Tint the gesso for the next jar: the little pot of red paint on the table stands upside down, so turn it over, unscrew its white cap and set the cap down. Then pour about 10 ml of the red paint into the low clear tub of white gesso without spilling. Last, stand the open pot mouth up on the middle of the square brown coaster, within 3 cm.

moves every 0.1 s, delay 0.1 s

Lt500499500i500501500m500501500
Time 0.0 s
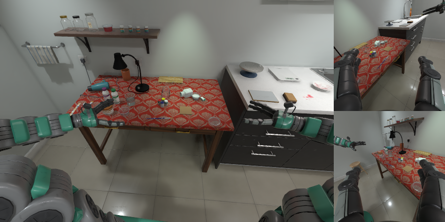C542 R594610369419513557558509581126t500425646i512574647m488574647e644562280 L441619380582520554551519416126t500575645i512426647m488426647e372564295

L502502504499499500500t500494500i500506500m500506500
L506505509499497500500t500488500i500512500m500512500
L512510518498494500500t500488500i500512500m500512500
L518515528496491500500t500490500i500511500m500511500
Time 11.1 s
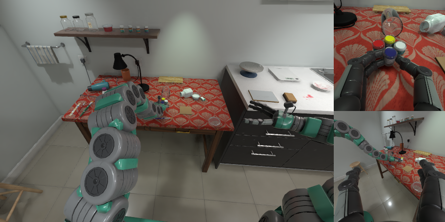C542 R594610369419513557558509581126t500425646i512574647m488574647e644562279 L494679466516547587598500482020t500520645i512481646m488484646e465594375

Lt500489496i500511496m500508497
Lt500491497i500509497m500506498
hold
hold
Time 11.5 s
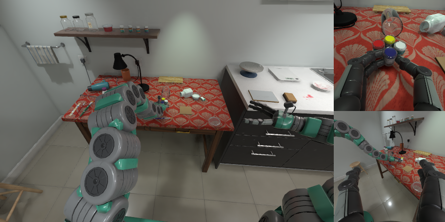C542 R594610369419513557558509581126t500425646i512574647m488574647e644562279 L494679466516547587598500482020t500520645i512481646m488484646e465594375

L498496498
L495492495
L491493489
L487497484
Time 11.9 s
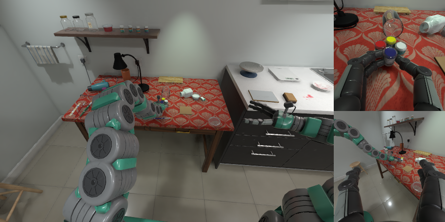C542 R594610369419513557558509581126t500425646i512574647m488574647e644562279 L492677465515547587598500483020t500520645i512481646m488484646e464592374

L486500484t500490497i500510497
L488503487500500500500t500489496i500511497m500507498
L493506493t500487495i500512496m500509497
L497506498t500488496i500511497m500507498
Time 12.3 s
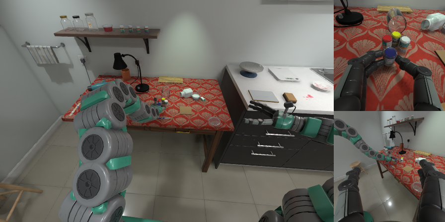C542 R594610369419513557558509581126t500425646i512574647m488574647e644562280 L487677459515547587599500483020t500520645i512481646m488484646e457591371

L499504500t500491497i500509497m500505498
hold
hold
L500500500
Lt500493498i500507498m500504499
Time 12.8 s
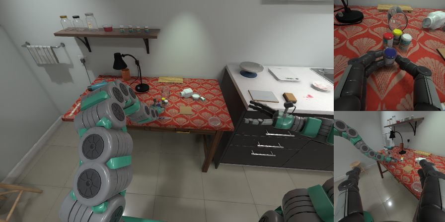C542 R594610369419513557558509581126t500425646i512574647m488574647e644562280 L487679458515547587598500483020t500520645i512481647m488484646e456592371

Lt500498499i500502499m500501499
Lt500501500i500499500m500499500
Lt500501500i500499500
Lt500502500i500498500m500498500
Lt500502500i500498500m500497500
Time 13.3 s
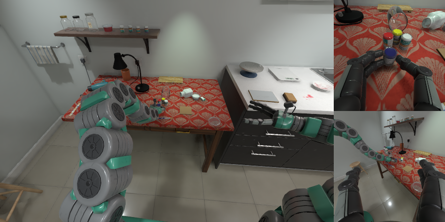C542 R594610369419513557558509581126t500425646i512574647m488574647e644562280 L487679458515547587598500483023t500522645i512480647m488483646e456592371

Lt500506500i500494500m500492500
Lt500508500i500492500m500489501
Lt500506500
hold
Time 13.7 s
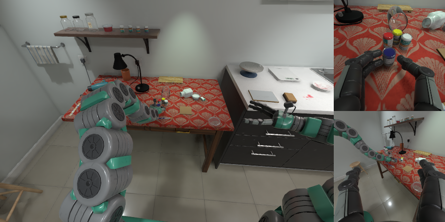C542 R594610369419513557558509581126t500425646i512574647m488574647e644562280 L487679458515547587598500483037t500528645i512473647m488475646e456592371

Lm500497500
Lt500501500
hold
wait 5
L500494500t500498500i500502500m500502500
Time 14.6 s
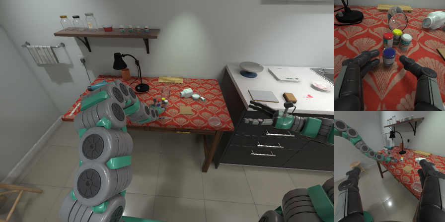C542 R594610369419513557558509581126t500425646i512574647m488574647e644562280 L487679458515547587598500483043t500531645i512471647m488471647e456592371

L500487500t500495499i500505499m500504499
L500479500t500499500i500501500m500501500
L500475501500501500500
L500476506499506500500
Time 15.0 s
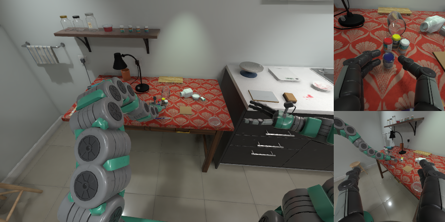C542 R594610369419513557558509581126t500425646i512574647m488574647e644562280 L487673458515547587598500483038t500528645i512473646m488473646e456588370

L500481511499511500500
L499490513498513501500
L499496511498513501500
L497498511499512501500e482507503
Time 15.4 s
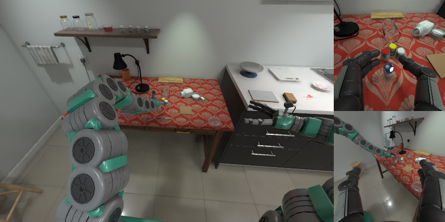C542 R594610369419513557558509581126t500425646i512574647m488574647e644562279 L488666463528549583595500468040t500529645i512472647m488472647e448584369

L496499511499511500500e489502508
L496498511499511501500e496496513
R500500500 L498497511499511501500
L499499510499511501500
